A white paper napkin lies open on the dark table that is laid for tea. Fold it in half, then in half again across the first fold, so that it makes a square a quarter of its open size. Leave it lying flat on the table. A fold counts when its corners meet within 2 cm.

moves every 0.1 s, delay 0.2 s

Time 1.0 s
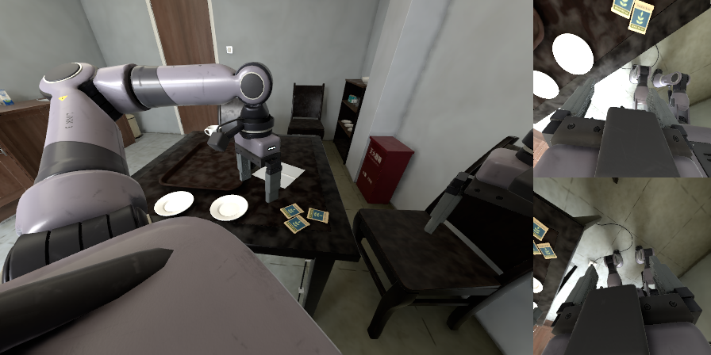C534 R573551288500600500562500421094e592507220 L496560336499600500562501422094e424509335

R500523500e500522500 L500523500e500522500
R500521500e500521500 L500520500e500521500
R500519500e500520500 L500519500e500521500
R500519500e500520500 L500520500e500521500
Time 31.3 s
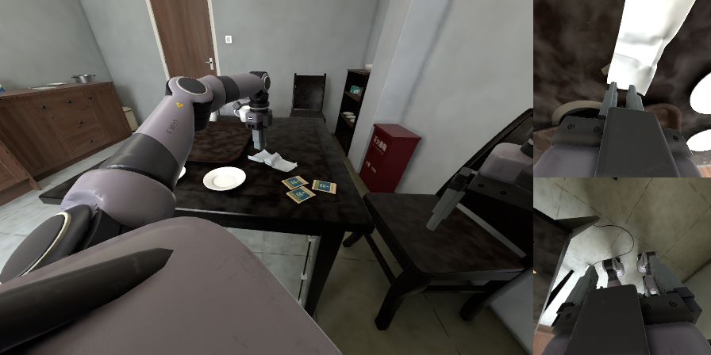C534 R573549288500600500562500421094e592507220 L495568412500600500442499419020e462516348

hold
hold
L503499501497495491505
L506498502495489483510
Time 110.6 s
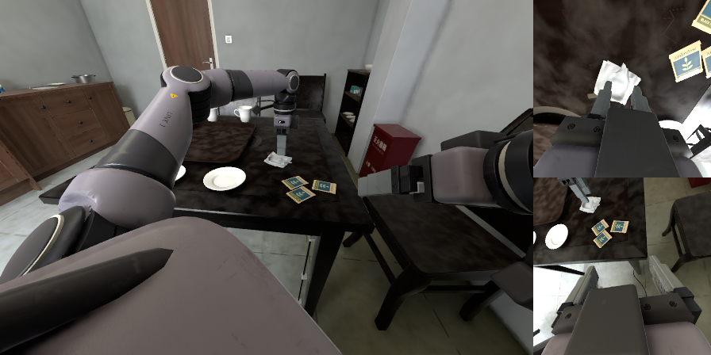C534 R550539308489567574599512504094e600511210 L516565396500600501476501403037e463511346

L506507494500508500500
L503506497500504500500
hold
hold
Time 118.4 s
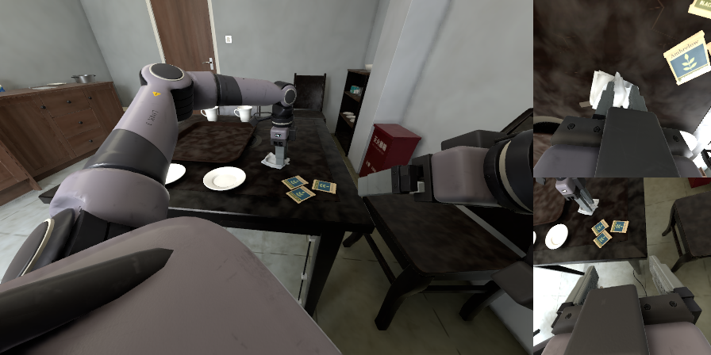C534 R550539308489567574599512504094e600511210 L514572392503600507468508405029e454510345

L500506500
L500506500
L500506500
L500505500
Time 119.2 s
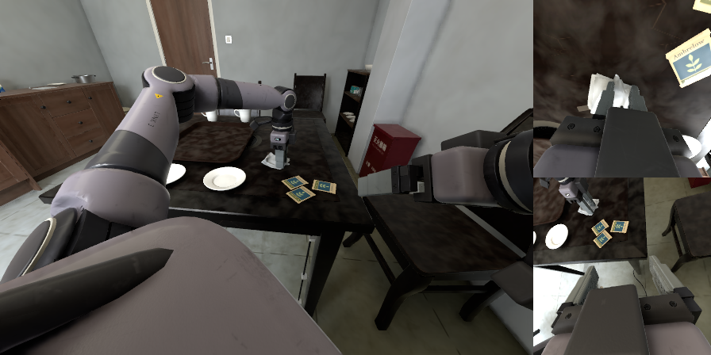C534 R550539308489567574599512504094e600511210 L514575392503600507468508406028e455511346

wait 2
L500501500
L500502500
L500503500
hold
L500502501500500500504
L501501502499500500500
L501501502499500500509
L501502503499500501500
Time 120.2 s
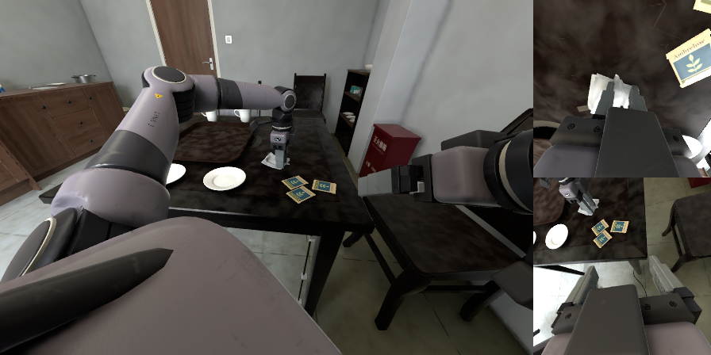C534 R550539308489567574599512504094e600511210 L514575392503600507468508406029e454511346

L501502503499500501514
L501503504
L501503503500500500515
L500503502
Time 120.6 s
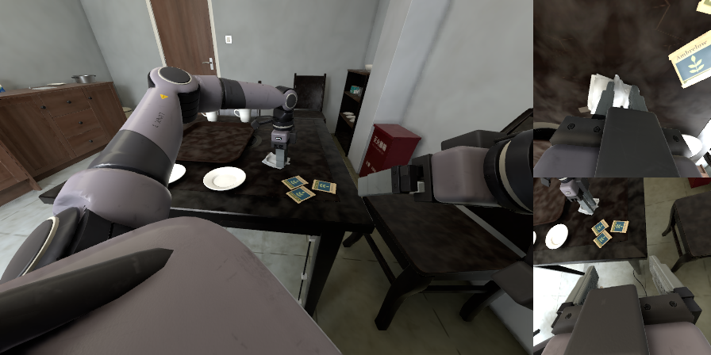C534 R550539308489567574599512504094e600511210 L515575393502600505468506406036e457511346

hold
hold
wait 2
L500497501500500500500
L500492500500501500494
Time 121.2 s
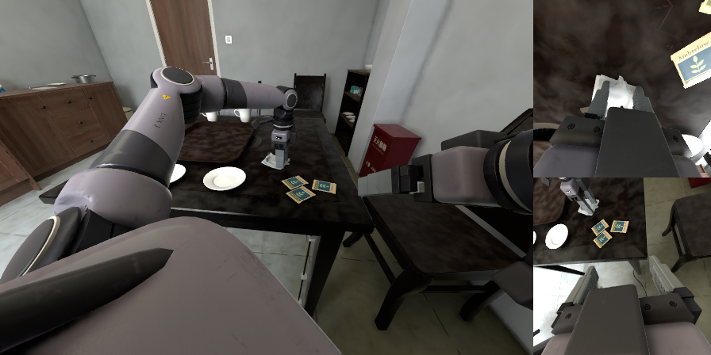C534 R550539308489567574599512504094e600511210 L515575394502600505468505406044e458512346

L502487498500505499500
L502486496500509500491
L503489494500513500500
L503493494501514500489
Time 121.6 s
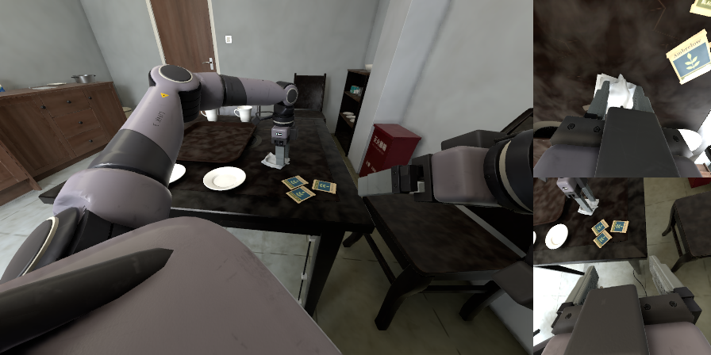C534 R550539308489567574599512504094e600511210 L516572393502600505463505407044e458511346

L503498494500513500500
L502501495500510500500
L502502497
hold
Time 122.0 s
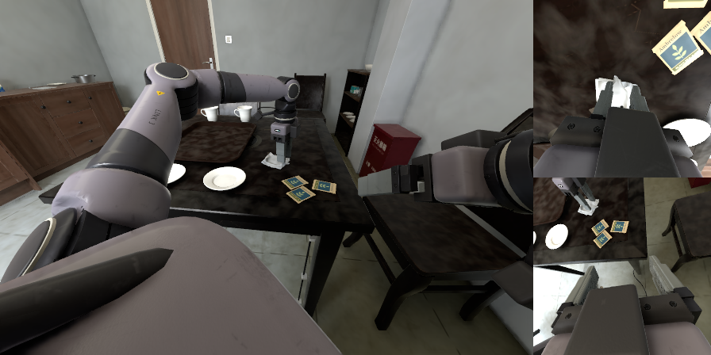C534 R550539308489567574599512504094e600511210 L517569391503600504447505415033e457510345

L500501500
hold
hold
hold
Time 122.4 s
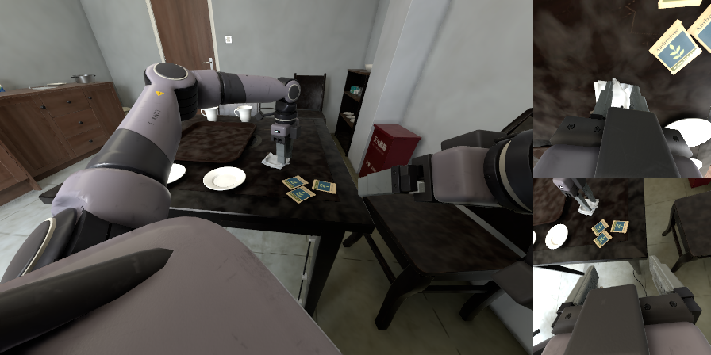C534 R550539308489567574599512504094e600511210 L517570390503600504445505417033e456510345

L499504500499500500497
L498508500499499500500
L498510500
L499510500
L500509500
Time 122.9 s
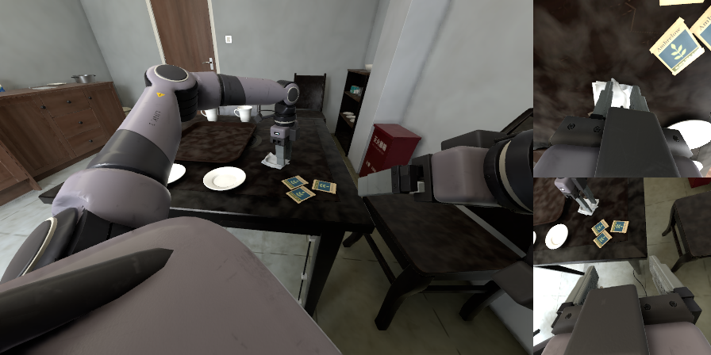C534 R550539308489567574599512504094e600511210 L516572390503600504445505416033e456511346

L500507500
hold
hold
hold
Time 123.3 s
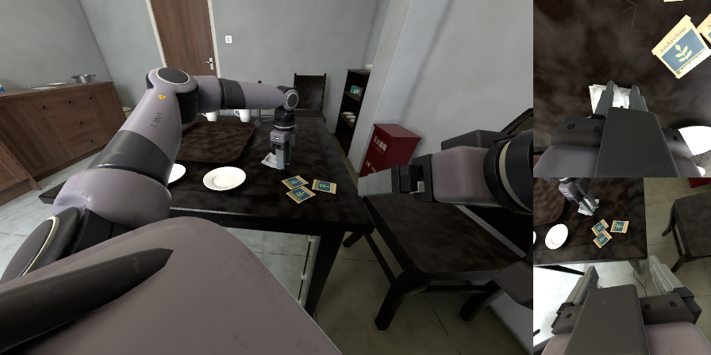C534 R550539308489567574599512504094e600511210 L516575390503600504445505416030e456512346

L500501500
L500502500500500501500
L500504500
L500505500
L500505501500500500504
L501504502
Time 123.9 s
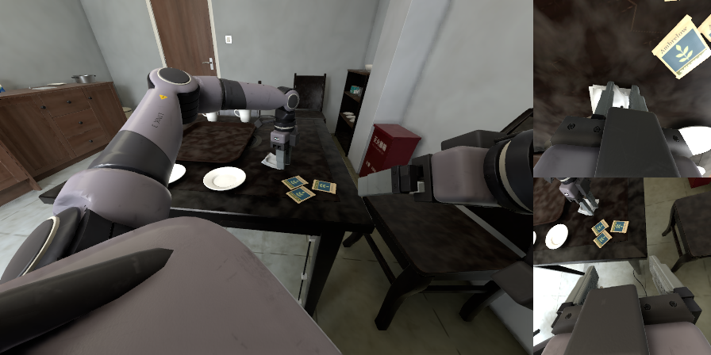C534 R550539308489567574599512504094e600511210 L516576390502600504445504416030e457512346

L501504502500500500509
L502504503
L501504503499500500505
L502504503
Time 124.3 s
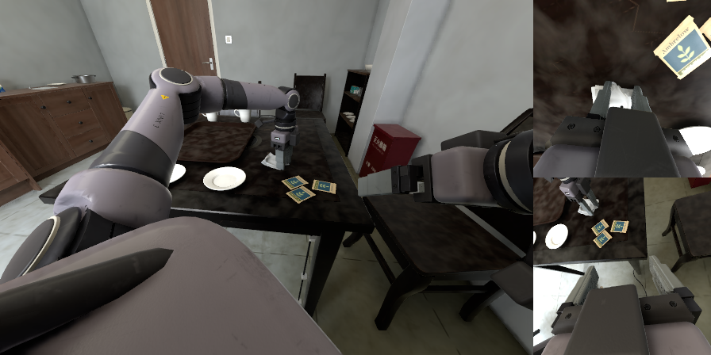C534 R550539308489567574599512504094e600511210 L517576391502600504445504416039e457512346

L501504503500500501505
L501504503
L501504502500500500500
L501504502
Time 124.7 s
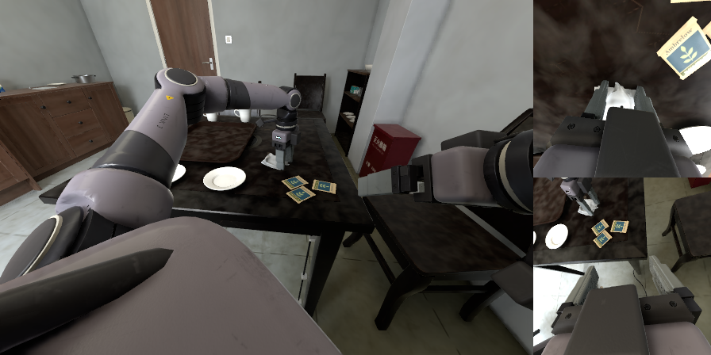C534 R550539308489567574599512504094e600511210 L517576392501600503445503416049e459512347

L501504502
hold
hold
hold
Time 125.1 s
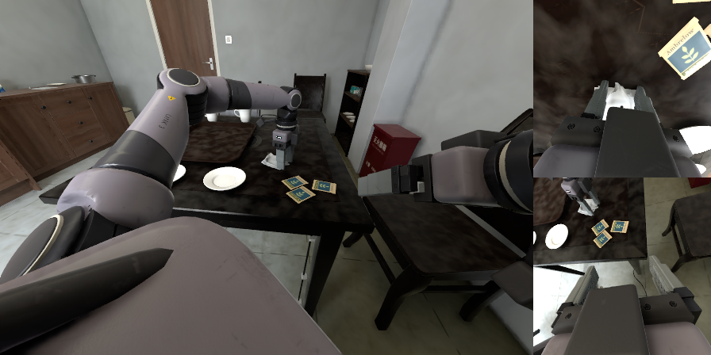C534 R550539308489567574599512504094e600511210 L518576392501600502446503416049e460512347

L500499501
L500493501500500499490
L499489499
L499487496499499500490
L498492495499498501500
L498496495498497501500
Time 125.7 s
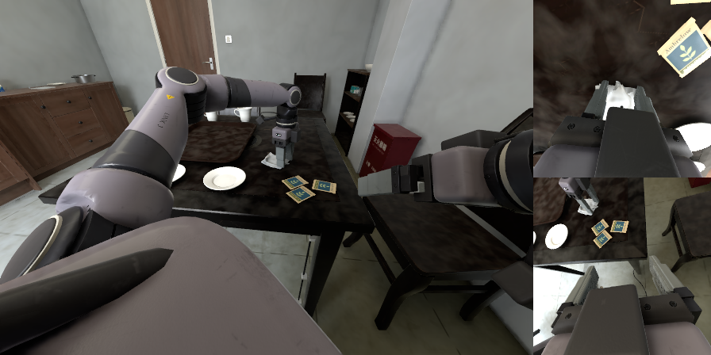C534 R550539308489567574599512504094e600511210 L517573392502600502446503416048e460511346

L498500496499498501490
L499502498
L500506500
L500510500
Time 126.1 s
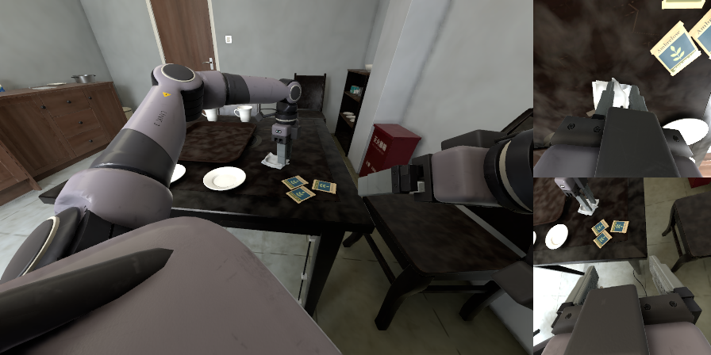C534 R550539308489567574599512504094e600511210 L517571390500600500448501414028e459510346

L500511500
L500510500
L500508500
L500507500
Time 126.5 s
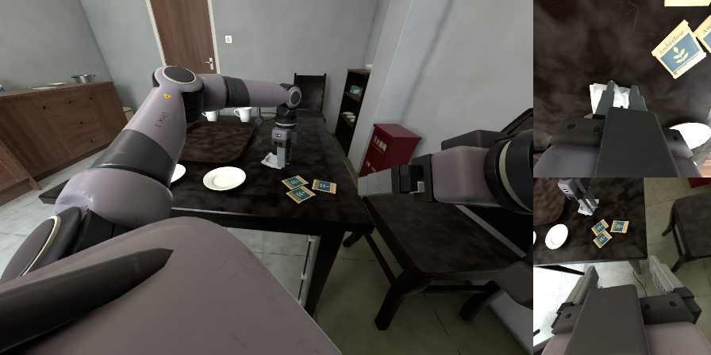C534 R550539308489567574599512504094e600511210 L517574390500600501448501414028e459511346

L500506500
L500507500
hold
hold
hold
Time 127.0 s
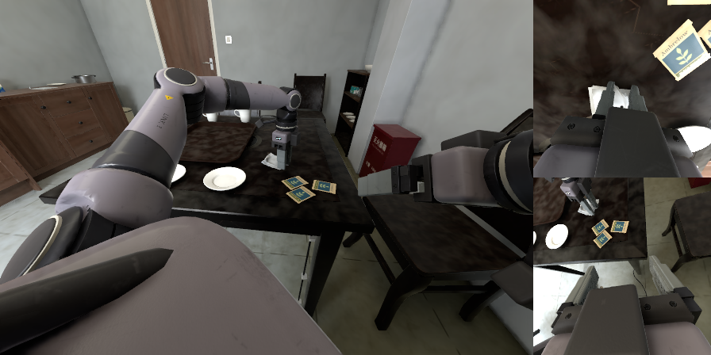C533 R550539308489567574599512504094e600511210 L517576390500600501448501414028e459512347

L500507501499500500503
L500507501499500500506
L501507502
L501507503500500499510
L501507502
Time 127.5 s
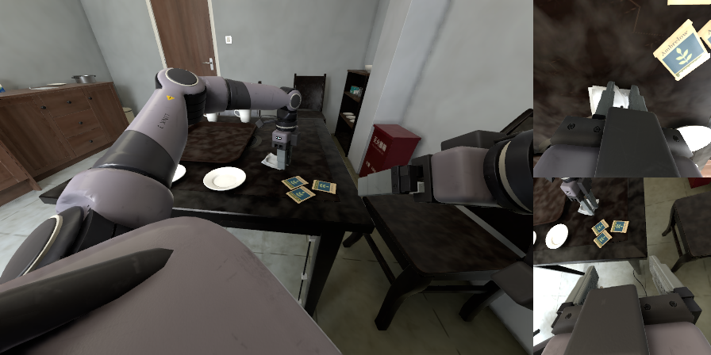C533 R550539308489567574599512504094e600511210 L517576391500600500448500414033e460512347

L501507502499499500504
L501507502
L501507502500500500500
hold
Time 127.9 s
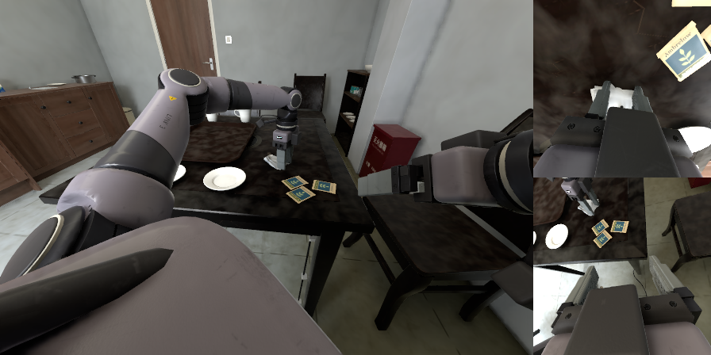C533 R550539308489567574599512504094e600511210 L517576391500600500449500414041e461512347

hold
L500507502
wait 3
L500506501501500499500
L500504501502500498500
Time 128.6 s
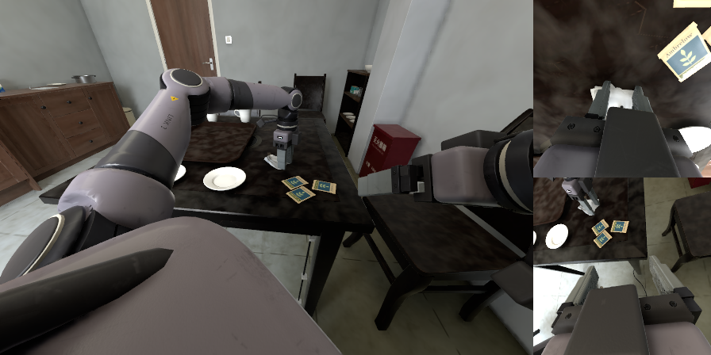C533 R550539308489567574599512504094e600511210 L518576392500600500449500414042e461512347

L500500501
L500495501501500499500
L500488501
L500483500499501500500
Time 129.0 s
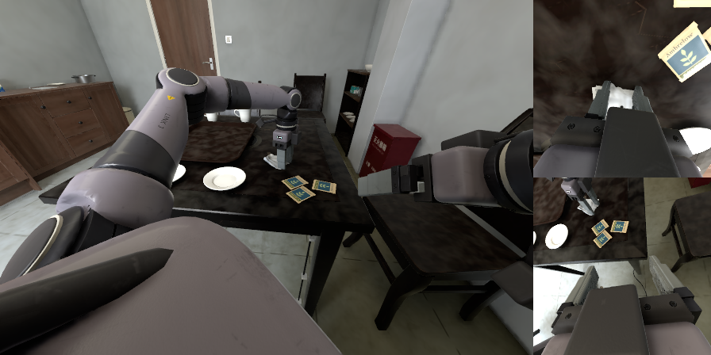C534 R550539308489567574599512504094e600511210 L518575392501600502449502414042e460512346

L501484500
L500489500498500501500
hold
L500499500
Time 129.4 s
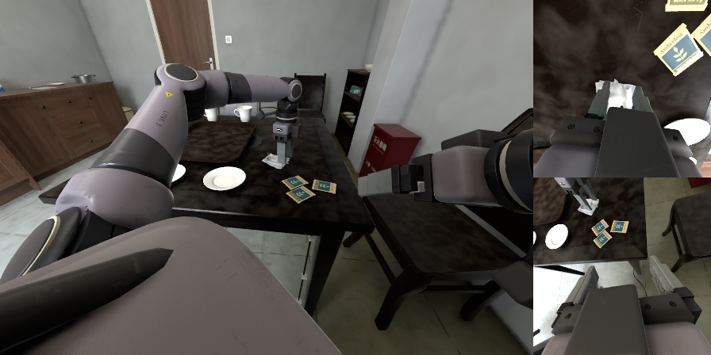C534 R550539308489567574599512504094e600511210 L518569392501600501448501415042e460510346

hold
hold
hold
L499498501500481500523
L498495501500461501500
